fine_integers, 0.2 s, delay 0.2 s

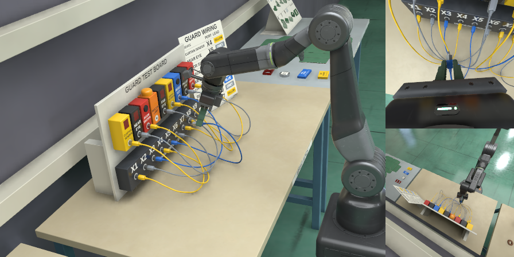R 591 -31 219, 35 10 -93, 27 -96 0, 15. Base. Camera -36 1201 914, 42 -78 -46, -90 -42 -10
59075,-3056,21947,-30055,-4205,-5745,1535,0,0,0

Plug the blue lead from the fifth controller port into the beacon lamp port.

68438,-4159,22508,-30769,-498,-5947,33,-7,5,0
